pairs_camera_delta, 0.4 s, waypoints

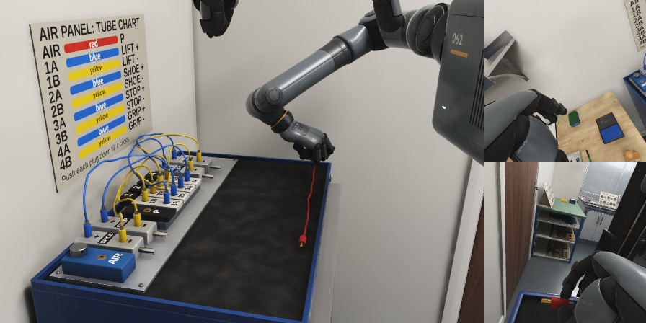R 199 -3 1187, 28 75 60, 85 10 -52, 1, tips 18 33 107, 25 57 108, 6 44 68, -13 41 60. L 42 -102 304, 0 94 35, 100 0 -1, 96, tips 17 13 122, 29 -106 123, 6 -107 125, -18 -107 121. Base. Camera 453, 0 -94 -35

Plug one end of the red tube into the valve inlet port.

R: position x=-12 y=-10 z=-13 rotation rx=-0.5 ry=+3.1 rz=+1.1 grip=-1 thumb thumb_x=+0 thumb_y=+3 thumb_z=-1 index index_x=+0 index_y=-2 index_z=-1 middle middle_x=+0 middle_y=+0 middle_z=+0 ring ring_x=+0 ring_y=+0 ring_z=+0 | L: position x=+0 y=+0 z=+0 | base forward=+0 left=+0 turn_left=+0.0
